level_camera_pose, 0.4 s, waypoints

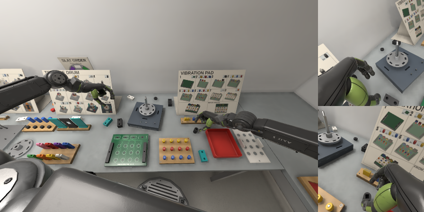R 228 527 320, -42 91 -7, -17 0 99, 27, tips 15 17 124, 15 76 125, 7 43 74, -10 40 66, -21 39 59. L -282 421 410, 34 93 -16, -45 1 -89, 44, tips 15 -17 124, 24 -76 125, 6 -76 125, -10 -40 66, -21 -39 60. Base. Camera 611, 0 75 66, 100 0 0
R557632330458591493483500599027t500500500i500500500m500500500r500500500l500500500 L430605352534593484455501411044t500500500i500500500m500500500r500500500l500500500 B500500500

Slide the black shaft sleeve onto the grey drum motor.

R557636330459591493483500599028t500499500 L397603330537593491477500403044m500499501
